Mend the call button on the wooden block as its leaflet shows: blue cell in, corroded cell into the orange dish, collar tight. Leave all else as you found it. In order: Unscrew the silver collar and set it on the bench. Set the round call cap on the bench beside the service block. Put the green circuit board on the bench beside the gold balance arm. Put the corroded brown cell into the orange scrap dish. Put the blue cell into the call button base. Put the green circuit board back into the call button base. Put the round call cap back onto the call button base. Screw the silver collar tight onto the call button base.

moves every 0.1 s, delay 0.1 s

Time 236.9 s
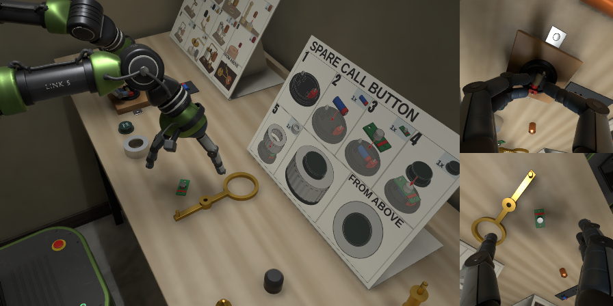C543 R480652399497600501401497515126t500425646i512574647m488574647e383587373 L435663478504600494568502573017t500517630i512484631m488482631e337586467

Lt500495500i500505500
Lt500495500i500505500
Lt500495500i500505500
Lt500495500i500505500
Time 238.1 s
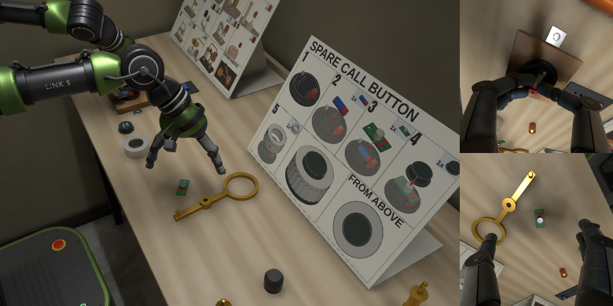C543 R480652399497600501401497515126t500425646i512574647m488574647e383587373 L435663478504600494568502573006t500509629i512491631m488482630e337586467

hold
hold
L499500501
L499501501
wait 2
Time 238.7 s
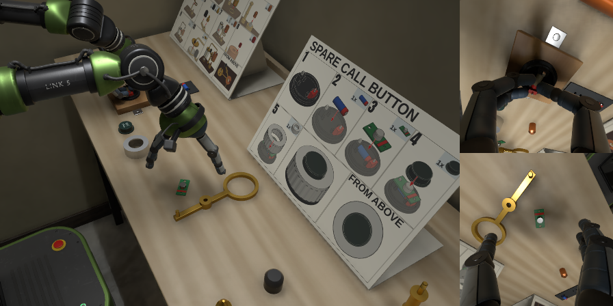C543 R480652399497600501401497515126t500425646i512574647m488574647e383587373 L435663478505600493568502573005t500509629i512491631m488482630e337586467

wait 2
L499501500i500503498
Lt500497498i500504497m500503499
Lt500496498i500505497m500504499
L499501500
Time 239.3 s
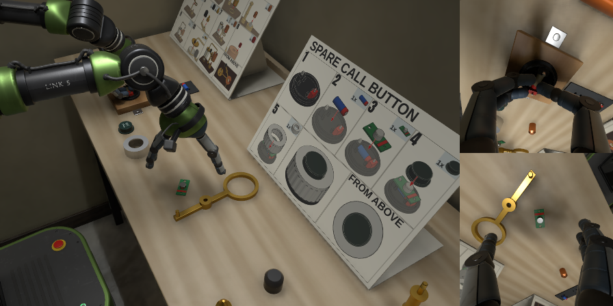C543 R480652399497600501401497515126t500425646i512574647m488574647e383587373 L435663478505600494568502573005t500509629i512491630m488482630e337586467

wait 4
L500500500
L500499500
L500498500
hold
L500497500
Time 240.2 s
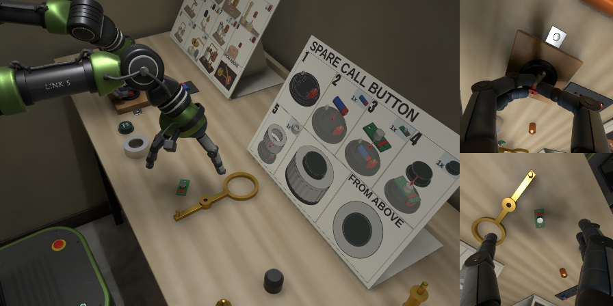C543 R480652399497600501401497515126t500425646i512574647m488574647e383587373 L435663478504600493568502573005t500509629i512490630m488482630e337586467

L500497500
L500497500
L500498500
hold
hold
